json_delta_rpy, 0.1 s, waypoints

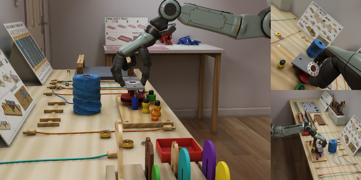R 614 58 94, 0 0 -100, 98 19 0, 49, tips 19 22 148, 30 90 150, 8 90 150, -13 51 67. Camera 514 1228 318, 7 -97 -21, -100 -8 1

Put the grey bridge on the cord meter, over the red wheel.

{"arm": {"position": {"x": -0.4, "y": 0.7, "z": -3.7}, "rotation": {"roll": 0.2, "pitch": -0.1, "yaw": 0.8}, "grip": 0.31, "thumb": {"thumb_x": 1.4, "thumb_y": 15.6, "thumb_z": -2.8}, "index": {"index_x": -0.5, "index_y": -7.1, "index_z": -1.1}, "middle": {"middle_x": -0.2, "middle_y": -7.8, "middle_z": -2.0}, "ring": {"ring_x": 0.0, "ring_y": 0.0, "ring_z": -0.1}}}
